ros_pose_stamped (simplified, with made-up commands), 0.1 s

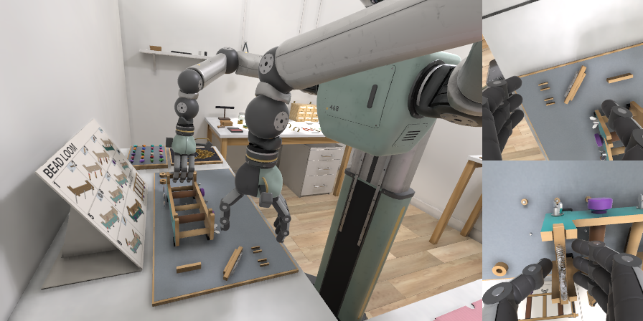R 566 -261 96, 10 7 -99, 7 99 8, 24, tips 0 -21 144, 23 20 146, 0 20 147, -23 19 146. L 499 126 150, 0 0 -100, 89 -45 0, 97, tips 0 58 145, 23 -57 147, 0 -57 147, -23 -57 146. Camera 720 466 456, -43 -82 -37, -90 43 9
right_pose: {position: {x: 0.5658, y: -0.2615, z: 0.0959}, orientation: {x: 0.037, y: 0.998, z: 0.036, w: 0.048}}
right_gripper: {position: 0.0240}
right_thumb: {thumb_x: 0.0000, thumb_y: -0.0214, thumb_z: 0.1444}
right_index: {index_x: 0.0230, index_y: 0.0199, index_z: 0.1461}
right_middle: {middle_x: 0.0000, middle_y: 0.0203, middle_z: 0.1469}
right_ring: {ring_x: -0.0230, ring_y: 0.0194, ring_z: 0.1463}
left_pose: {position: {x: 0.4992, y: 0.1261, z: 0.1502}, orientation: {x: 0.851, y: 0.525, z: -0.001, w: 0.000}}
left_gripper: {position: 0.0971}
left_thumb: {thumb_x: 0.0000, thumb_y: 0.0578, thumb_z: 0.1449}
left_index: {index_x: 0.0230, index_y: -0.0566, index_z: 0.1468}
left_middle: {middle_x: 0.0000, middle_y: -0.0570, middle_z: 0.1465}
left_ring: {ring_x: -0.0230, ring_y: -0.0567, ring_z: 0.1465}

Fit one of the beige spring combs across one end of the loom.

right_pose: {position: {x: 0.5655, y: -0.2623, z: 0.1018}, orientation: {x: 0.037, y: 0.998, z: 0.033, w: 0.045}}
right_gripper: {position: 0.0239}
right_thumb: {thumb_x: 0.0000, thumb_y: -0.0224, thumb_z: 0.1442}
right_index: {index_x: 0.0230, index_y: 0.0200, index_z: 0.1461}
right_middle: {middle_x: 0.0000, middle_y: 0.0202, middle_z: 0.1470}
right_ring: {ring_x: -0.0230, ring_y: 0.0194, ring_z: 0.1461}
left_pose: {position: {x: 0.4992, y: 0.1260, z: 0.1502}, orientation: {x: 0.851, y: 0.525, z: -0.001, w: 0.001}}
left_gripper: {position: 0.0968}
left_thumb: {thumb_x: 0.0000, thumb_y: 0.0578, thumb_z: 0.1448}
left_index: {index_x: 0.0230, index_y: -0.0565, index_z: 0.1461}
left_middle: {middle_x: 0.0000, middle_y: -0.0567, middle_z: 0.1465}
left_ring: {ring_x: -0.0230, ring_y: -0.0563, ring_z: 0.1468}
